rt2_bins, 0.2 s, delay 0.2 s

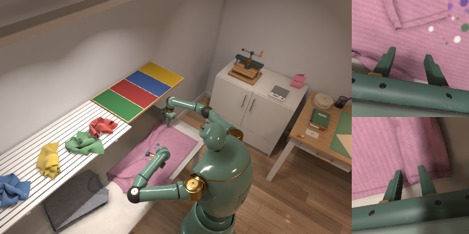R 680 -235 827, 0 28 -96, 100 -2 0, 30. L 440 178 881, 25 3 -97, 13 -99 0, 55. Base. Camera -153 901 2302, 39 -60 -70, -79 -61 8

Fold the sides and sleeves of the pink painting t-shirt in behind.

0 128 128 123 128 128 128 186 128 128 127 128 128 128 128 128 128 128
